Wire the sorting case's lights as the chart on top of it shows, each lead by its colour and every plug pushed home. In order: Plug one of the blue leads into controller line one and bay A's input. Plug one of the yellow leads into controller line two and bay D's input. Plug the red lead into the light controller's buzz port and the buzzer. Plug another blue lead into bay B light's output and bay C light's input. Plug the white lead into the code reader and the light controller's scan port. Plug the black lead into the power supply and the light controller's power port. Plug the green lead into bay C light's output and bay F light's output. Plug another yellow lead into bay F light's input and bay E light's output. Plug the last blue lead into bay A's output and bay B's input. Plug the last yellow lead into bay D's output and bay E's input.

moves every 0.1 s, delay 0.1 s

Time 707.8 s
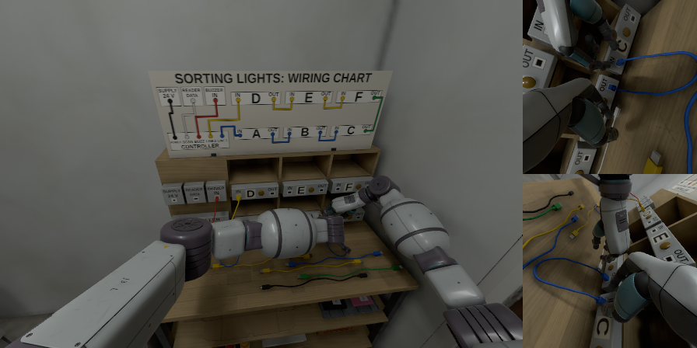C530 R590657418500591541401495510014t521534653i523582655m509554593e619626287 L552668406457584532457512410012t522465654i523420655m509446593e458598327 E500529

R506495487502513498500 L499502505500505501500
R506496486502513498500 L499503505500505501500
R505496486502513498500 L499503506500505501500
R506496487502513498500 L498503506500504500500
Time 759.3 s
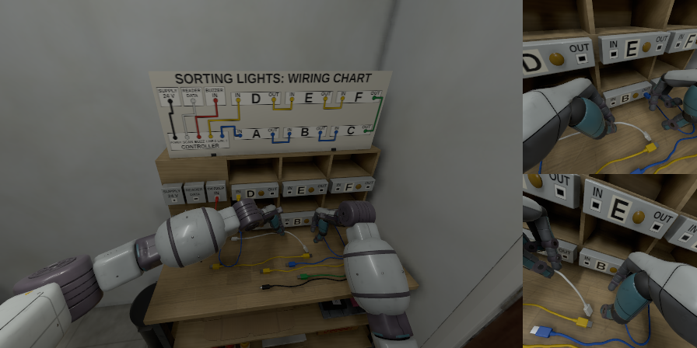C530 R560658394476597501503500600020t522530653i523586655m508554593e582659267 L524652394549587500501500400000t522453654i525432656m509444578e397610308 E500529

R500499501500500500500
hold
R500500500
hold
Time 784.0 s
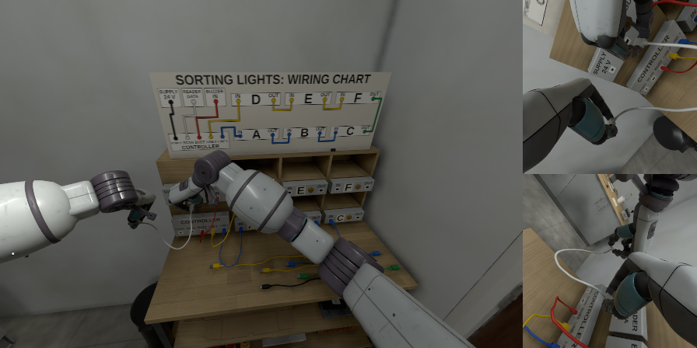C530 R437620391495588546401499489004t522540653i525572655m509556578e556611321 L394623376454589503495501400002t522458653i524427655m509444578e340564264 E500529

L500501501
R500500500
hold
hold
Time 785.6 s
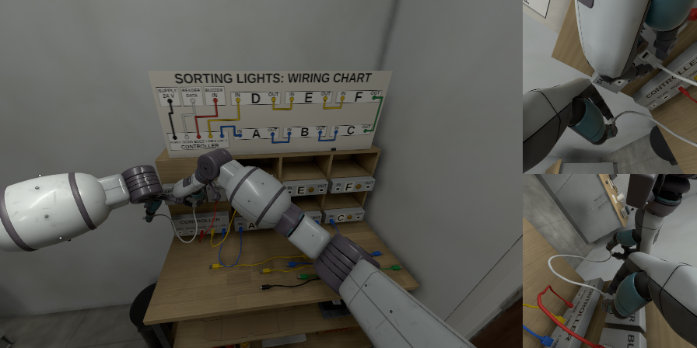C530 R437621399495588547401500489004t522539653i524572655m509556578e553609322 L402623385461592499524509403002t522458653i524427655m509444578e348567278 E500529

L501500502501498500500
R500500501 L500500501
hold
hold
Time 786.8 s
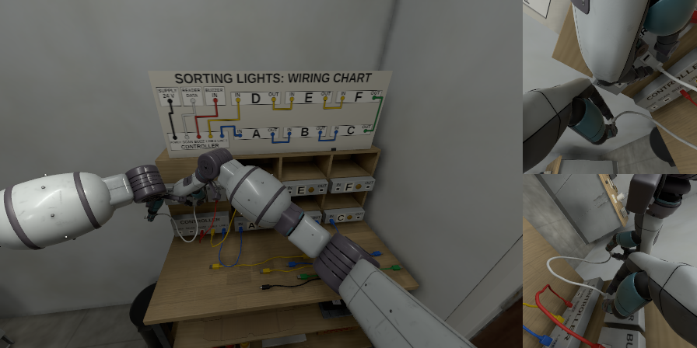C530 R437620399495588547401500489004t522539653i524572655m509556578e553609322 L402623386461592499526510404002t522458653i524427655m509444578e348568279 E500529

hold
hold
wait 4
R499500501
R499500501499500500500
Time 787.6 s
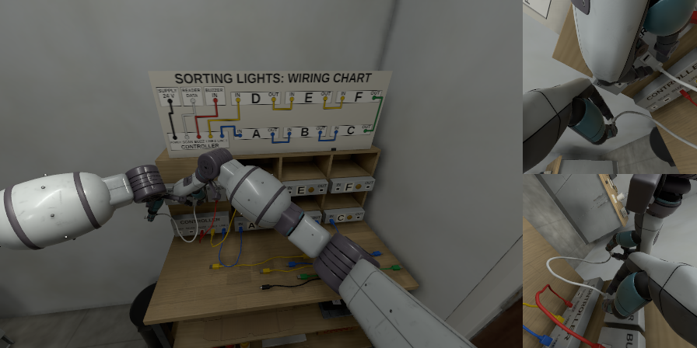C530 R437620400495588547401500489004t522539653i524572655m509556578e553609322 L402623386461592499526510404002t522458653i524427655m509444578e348568279 E500529

R499500501498500501500
R499500501498501502500
R499500502498501502500
R500500502498501502500
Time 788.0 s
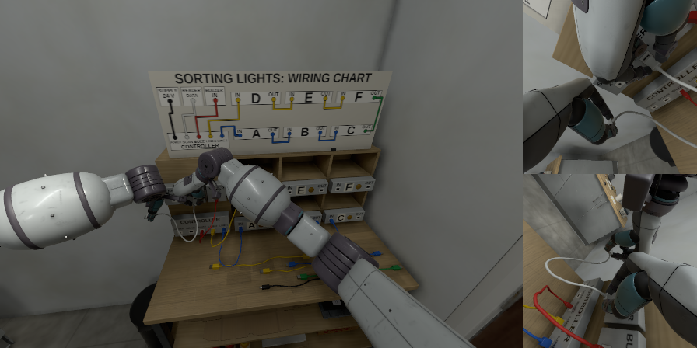C530 R437620400493589545401498490004t522539653i524572655m509556578e552609322 L402623386461592499526510404002t522458653i524427655m509444578e348568279 E500529

R500500502497501502500
Rt500510497
R499500501498501501500
R499499502498501502500
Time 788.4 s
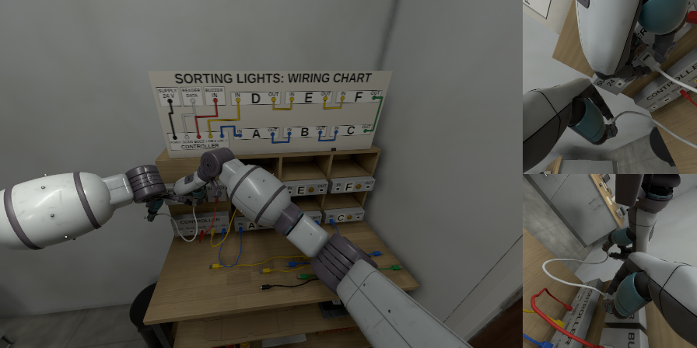C530 R436621401492591542401495491004t522539653i524572655m509556578e551609322 L402623386461592499526510404002t522458653i524427655m509444578e348568279 E500529

R499500502498501502500
hold
hold
hold
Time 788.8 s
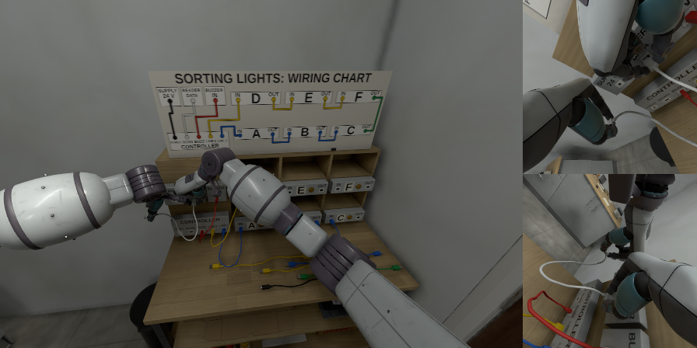C530 R436621401491591540401493492004t521540653i524572655m509556578e551609322 L402623386461592499526510404002t522458653i524427655m509444578e348568279 E500529

hold
hold
hold
R501500500499501500500
R501499501497502500500
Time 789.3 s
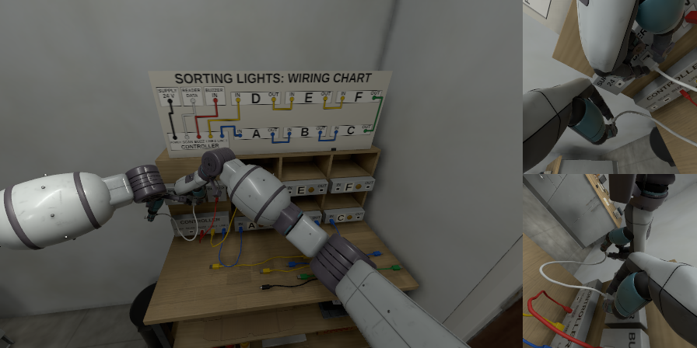C530 R436621401491591539400493493004t521540653i524572655m509556578e551609322 L402623386461592499526510404002t522458653i524427655m509444578e348568279 E500529

R501499501497502500500
R500499501497502501500
R500500501497502501500 Lt502481494i504521492
R501500501497501500500t502510497
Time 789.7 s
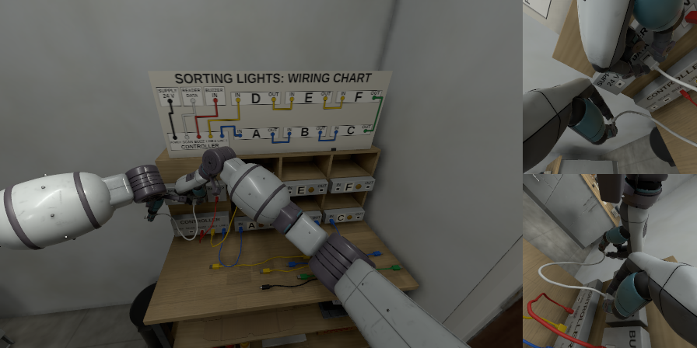C530 R436620401491593535400492496004t521540653i524572655m509556578e550608322 L402623386461592499526510404002t522458653i524427655m509444578e348568279 E500529

hold
R500500501
hold
hold
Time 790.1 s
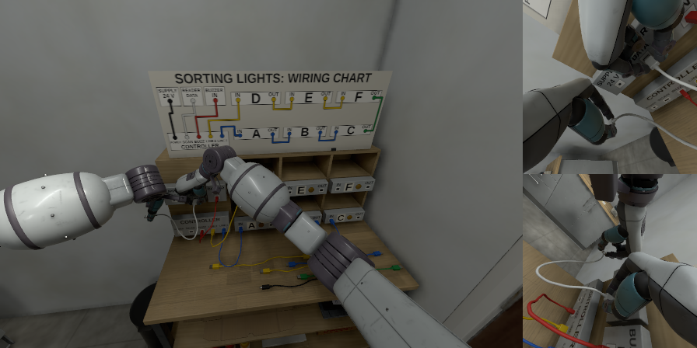C530 R437620402491594534400492497004t521540653i524572655m509556578e550608322 L402623386461592499526510404002t521458653i526427655m509444578e348568279 E500529

hold
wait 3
Lt505481494
hold
R500500501501500500500
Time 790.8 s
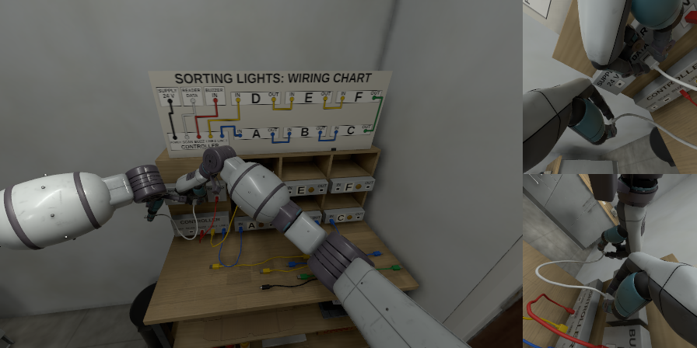C530 R437620402491594534400492497004t521540653i524572655m509556578e549608322 L402623386461592499526510404002t521458653i526427655m509444578e348568279 E500529

R499500502
R499501502
R499501502
R500501502t502513497i502489497
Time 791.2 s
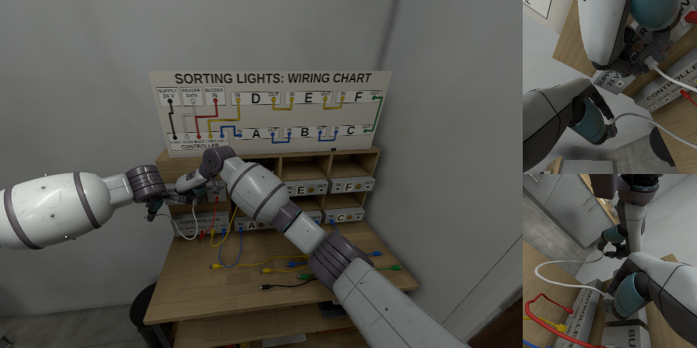C530 R436620402491593535400492497004t522540653i524572655m509556578e549608322 L402623386461592499526510404002t521458653i526427655m509444578e348568279 E500529

R500500502t502515496i502487496
R500500502t502517495i503485495
Rt502518494i503482493
Rt501520494i503480493
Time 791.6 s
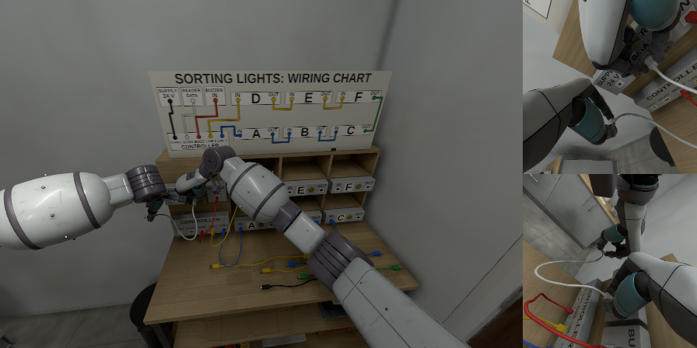C530 R436620403491593535400492497003t523541653i525572655m509556578e549608322 L402623386461592499526510404002t521458653i526427655m509444578e348568279 E500529

Rt502521493i503480492
Lt506481494
Rt502524491i504476490m500500501
R500500502t503530489i505472488
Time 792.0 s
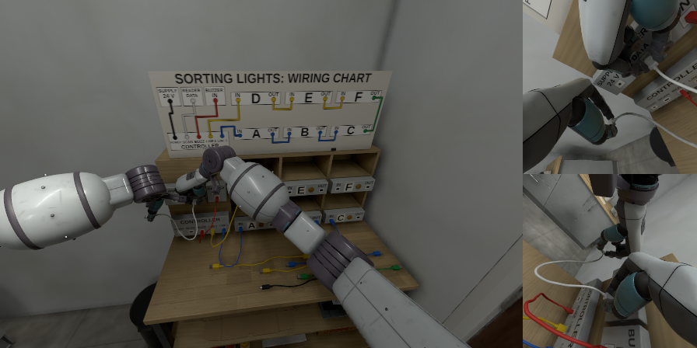C530 R436620403491593535400492497003t523541653i525571655m509556578e549608322 L402623386461592499526510404002t522458653i526427655m509444578e348568279 E500529

Rt503530488i505471487
R500501503
R500501504
R500501505
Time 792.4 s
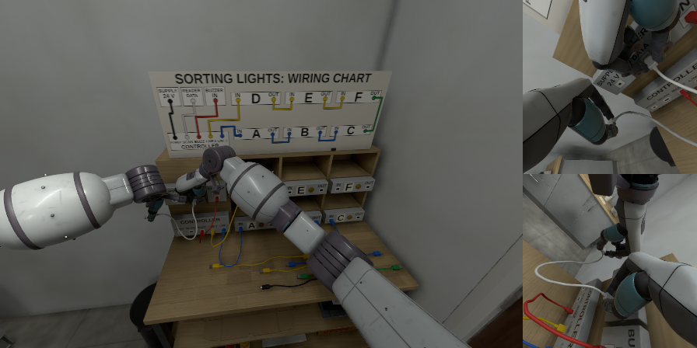C530 R436620403491593535400492496002t523541653i524572655m509556579e549607323 L402623386461592499526510404002t523458653i526427655m509444578e348568279 E500529

R500500505
R500501505
hold
hold
